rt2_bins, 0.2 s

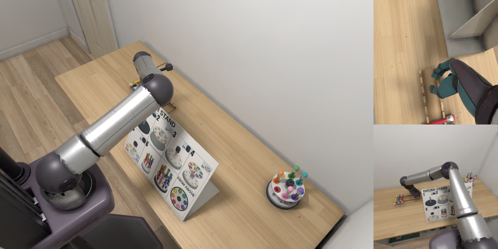R 583 274 922, 50 26 -83, -50 -69 -52, 21, tips 15 29 124, 24 65 125, 6 65 125, -10 41 66, -22 39 60. Base. Camera 114 -480 1836, 39 48 -79, 78 -63 0

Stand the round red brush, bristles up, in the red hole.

0 116 169 124 99 124 162 199 128 128 128 128 128 128 128 128 128 128 128 128 128 128 128 128 128 128
